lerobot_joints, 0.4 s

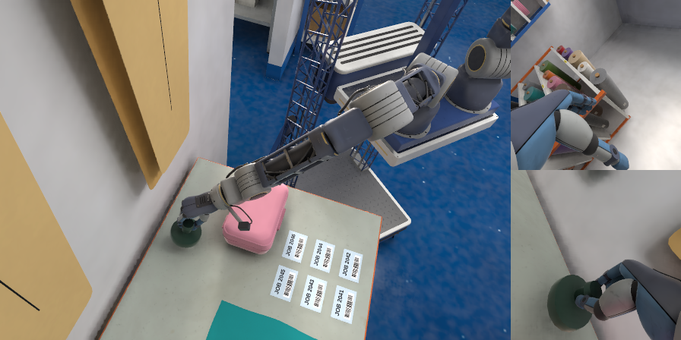R joints 65 66 -31 80 18 -11 19, 235 -856 84, -9 -32 -94, -23 -91 33, 8, tips 19 25 104, 13 52 104, 5 38 52, -9 36 47. L joints -23 -2 -1 127 0 -47 90, 670 -82 566, 51 -85 15, -84 -53 -11, 81, tips 13 10 103, 18 -89 104, 3 -89 105, -11 -90 102. Torso joints 631. Camera 669 -968 953, -48 33 -81, 45 89 9
{"right_j1.pos": 65.4, "right_j2.pos": 65.6, "right_j3.pos": -30.6, "right_j4.pos": 79.8, "right_j5.pos": 17.6, "right_j6.pos": -11.2, "right_j7.pos": 19.2, "right_grip.pos": 10, "right_thumb_x.pos": 19.5, "right_thumb_y.pos": 24.5, "right_thumb_z.pos": 104.0, "right_index_x.pos": 13.0, "right_index_y.pos": 51.9, "right_index_z.pos": 104.4, "right_middle_x.pos": 5.4, "right_middle_y.pos": 37.7, "right_middle_z.pos": 52.4, "right_ring_x.pos": -8.6, "right_ring_y.pos": 35.7, "right_ring_z.pos": 47.0, "left_j1.pos": -22.5, "left_j2.pos": -1.7, "left_j3.pos": -1.0, "left_j4.pos": 127.5, "left_j5.pos": 0.1, "left_j6.pos": -46.5, "left_j7.pos": 89.8, "left_grip.pos": 100, "left_thumb_x.pos": 12.6, "left_thumb_y.pos": 10.3, "left_thumb_z.pos": 103.3, "left_index_x.pos": 17.8, "left_index_y.pos": -89.0, "left_index_z.pos": 104.3, "left_middle_x.pos": 3.3, "left_middle_y.pos": -89.5, "left_middle_z.pos": 105.3, "left_ring_x.pos": -10.6, "left_ring_y.pos": -90.1, "left_ring_z.pos": 102.1, "t1.pos": 630.6}

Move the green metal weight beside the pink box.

{"right_j1.pos": 56.8, "right_j2.pos": 65.3, "right_j3.pos": -32.8, "right_j4.pos": 79.2, "right_j5.pos": 20.3, "right_j6.pos": -6.4, "right_j7.pos": 19.3, "right_grip.pos": 0, "right_thumb_x.pos": 18.5, "right_thumb_y.pos": 63.6, "right_thumb_z.pos": 81.4, "right_index_x.pos": 22.0, "right_index_y.pos": 15.9, "right_index_z.pos": 80.4, "right_middle_x.pos": 5.4, "right_middle_y.pos": 37.8, "right_middle_z.pos": 52.3, "right_ring_x.pos": -8.6, "right_ring_y.pos": 36.7, "right_ring_z.pos": 47.0, "left_j1.pos": -22.5, "left_j2.pos": -1.7, "left_j3.pos": -1.0, "left_j4.pos": 127.6, "left_j5.pos": 0.1, "left_j6.pos": -46.6, "left_j7.pos": 89.8, "left_grip.pos": 100, "left_thumb_x.pos": 12.6, "left_thumb_y.pos": 10.3, "left_thumb_z.pos": 103.3, "left_index_x.pos": 17.8, "left_index_y.pos": -89.0, "left_index_z.pos": 104.3, "left_middle_x.pos": 3.3, "left_middle_y.pos": -89.5, "left_middle_z.pos": 105.3, "left_ring_x.pos": -10.6, "left_ring_y.pos": -90.1, "left_ring_z.pos": 102.1, "t1.pos": 630.9}
